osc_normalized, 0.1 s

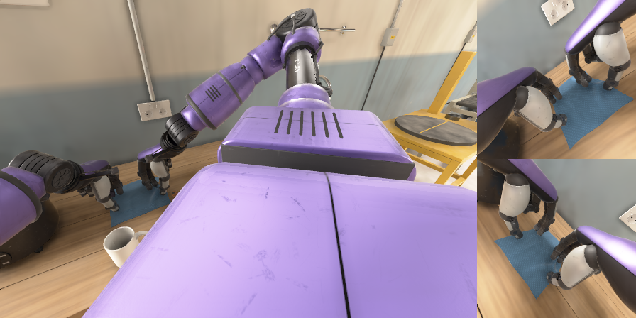R 589 -600 877, 4 10 -99, 95 -31 1, 45, tips 27 47 217, 41 116 219, 11 119 218, -17 70 108, -37 70 98. L 698 -484 888, -1 -14 -99, -64 76 -10, 52, tips 26 -43 217, 41 -121 220, 11 -121 219, -17 -70 115, -37 -68 104. Camera 85 -85 1454, 22 -80 -56, -96 -28 1

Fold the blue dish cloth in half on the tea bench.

[0.000, 0.000, 0.000, 0.000, 0.000, 0.000, 0.46, 0.000, -0.006, 0.000, 0.000, 0.000, 0.000, 0.000, 0.000, 0.000, -0.006, 0.008, 0.002, 0.000, 0.000, 0.000, -0.005, 0.000, -0.007, 0.000, 0.000, 0.000, 0.38, 0.000, 0.000, 0.000, 0.000, 0.000, 0.000, 0.000, 0.000, 0.000, 0.000, 0.000, 0.000, 0.000, 0.000, 0.000]
